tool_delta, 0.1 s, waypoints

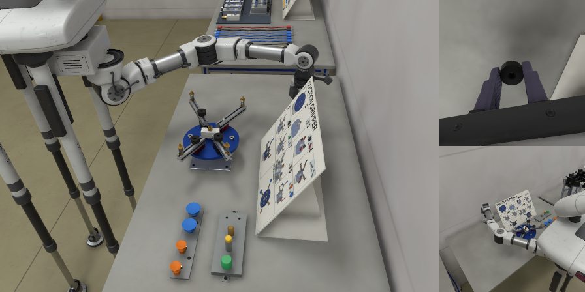R 258 760 1095, 0 100 0, 27 0 -96, 29. Base. Camera 820, -3 63 77, 100 5 0

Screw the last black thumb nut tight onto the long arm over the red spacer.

R448462430500500478471
